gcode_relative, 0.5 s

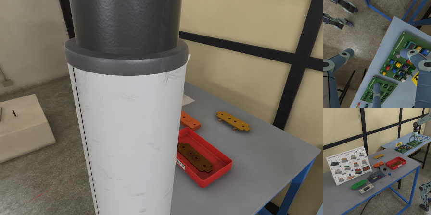R 481 70 124, -1 1 -100, 99 13 0, 108, tips 0 -62 147, 53 31 146, -54 31 146. Base. Camera -61 120 568, 37 76 -53, 89 -46 -4

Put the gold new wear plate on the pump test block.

G91 G1 X-0.8 Y0.3 Z0.2 A0.0 B-0.3 C0.1 S108.2
M100 (base) 44.9 4.1 0.0
